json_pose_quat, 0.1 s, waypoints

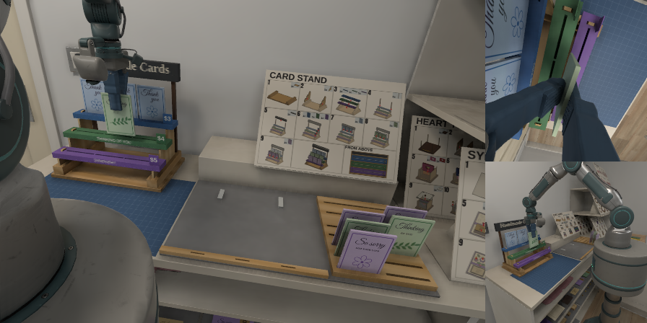R 635 -48 235, 0 -2 -100, -93 37 -1, 4. Base. Camera -216 -193 478, 86 -25 -45, -24 -97 8
{"arm": {"position": [0.635, -0.048, 0.235], "rotation": [0.004, 0.563, -0.827, 0.007], "gripper": 0.004}, "base": [0.000, 0.000, 0.000]}

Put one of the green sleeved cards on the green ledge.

{"arm": {"position": [0.653, -0.022, 0.238], "rotation": [-0.016, 0.563, -0.826, 0.027], "gripper": 0.000}, "base": [0.000, -0.001, 0.000]}
